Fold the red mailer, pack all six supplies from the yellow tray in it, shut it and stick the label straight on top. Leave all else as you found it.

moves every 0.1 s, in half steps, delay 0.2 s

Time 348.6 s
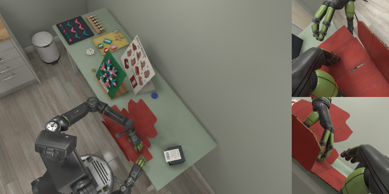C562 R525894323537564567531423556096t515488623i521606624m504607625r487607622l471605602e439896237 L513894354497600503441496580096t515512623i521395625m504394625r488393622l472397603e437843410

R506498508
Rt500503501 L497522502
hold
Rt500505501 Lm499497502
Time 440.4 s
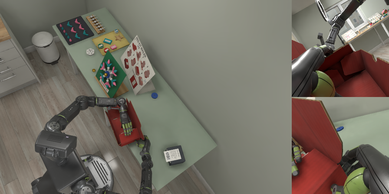C562 R522885363437547562568493573036t513522624i521573626m504572625r487566622l472569609e524833249 L494885377511574433475567570096t519518618i521377613m504375612r488379612l472383592e414856420

R493498505 Lt497506497i500503502m500503502r500503502l500501501
Lt497505498m500503503r500504502
Lt497505498i500503502m500503502r500501501
Lt497504498i500503502m500503502r500501501l500501501
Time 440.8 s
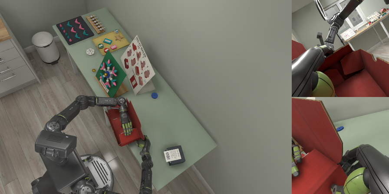C562 R522885364437547562567493573036t513522624i521573626m504572625r487566622l472569609e524833249 L494885378510575434475566571096t518517619i521380614m504378614r488380614l472383593e414855420

hold
Lt497503499i500503502r500502501
Li500503502m500502501
Lr499502501
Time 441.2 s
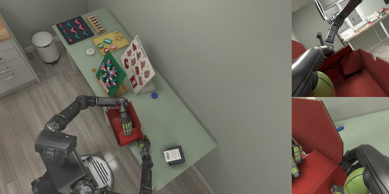C562 R522885364437547562567493573036t514522624i521573626m504572625r487566622l472569609e524833250 L494885378510575435476565572096t518517619i521381616m504380616r488381615l472384594e414855420

Lt497502500i500503502m500502502
hold
Li500503502m500502502
Lt497501500i500503502m500502501r500501500
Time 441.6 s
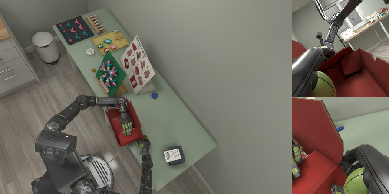C562 R522885364437547562568493573036t513522624i521573626m504572625r487566622l472569609e524833249 L494885378510575435476565572096t519516619i521383617m504382618r487383615l472384594e414855420

Lt497500500i500504502m500503501
L497518492497500500500m500503501
L499518491
L499518491498500501500m500502501r500499500
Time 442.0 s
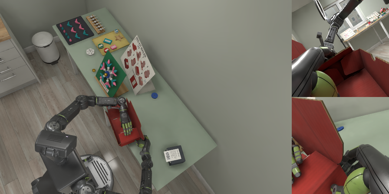C562 R522885364437547562568493573036t514522624i521573626m504572625r487566622l472569609e524833249 L494885379510575435475565572096t519516620i521385618m504383619r487384616l472384594e414855420

L500520490502500503500
L500520490504500502500t496500500
L499520488504500502500i500503501r500501500
L497520490502500503500
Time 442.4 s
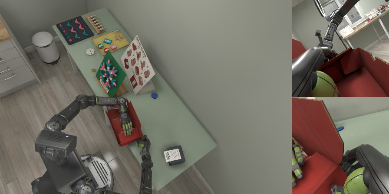C562 R522885364437547562568493573036t514522624i521573626m504572625r487566622l472569609e524833249 L494885378508578438474562574096t519516620i521385619m504384619r487383616l472384594e415854420

L497520490502502503500
L497520490504502502500i500503502
L497520490504502502500
L497520492t497499501r500499500
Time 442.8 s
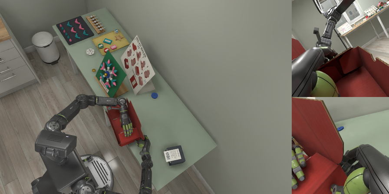C562 R522885364437547562568493573036t514522624i521573626m504572625r487566622l472569609e524833249 L495886378507580440473559576096t518516619i521385618m504383619r487383615l472384594e415853421

hold
hold
L497520492501500502500
L499522491502500503500r500502501
L499522491505500504500
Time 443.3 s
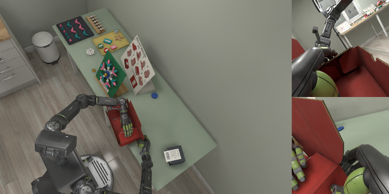C562 R522885364437547562568493573036t514522624i521573626m504572625r487566622l472569609e524833249 L495886377506581442473558577096t519516620i521384618m504382618r487382615l472384594e415853421

L500522490508500504500
L500524490508502504500
L499524491509502506500
L499526491511500505500
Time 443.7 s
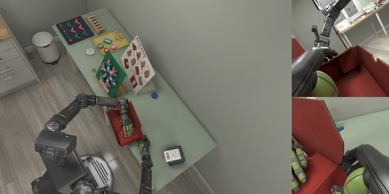C562 R522885364437547562568493573036t514522624i521573626m504572625r487566622l472569609e524833249 L495886377506582443472556578096t518517620i522383618m505381618r487382615l472385594e415852421

L499526491512500506500
L499526491513500508500r500502501
L499528491516502508500
hold
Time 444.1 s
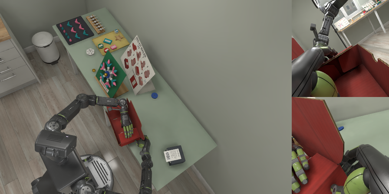C562 R522885364437547562568493573036t513522624i521573626m504572625r487566622l472569609e524833249 L495886377505584445471553579096t517516620i522381617m505380617r488380614l472385594e416851421

L496528491513500508500
hold
L495524493t499499500m499505503
Lt499498500i499504501r500502501
